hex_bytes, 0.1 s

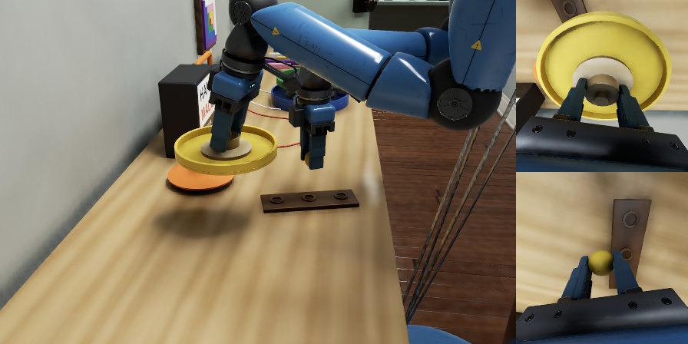R 103 418 904, 0 100 1, 29 1 -96, 34. L -60 323 792, -23 97 11, -39 1 -92, 46. Base. Camera 495, -1 44 90, 100 1 0

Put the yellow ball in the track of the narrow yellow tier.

8018008008017E9800BDD8008008008008008009EB8176EA795
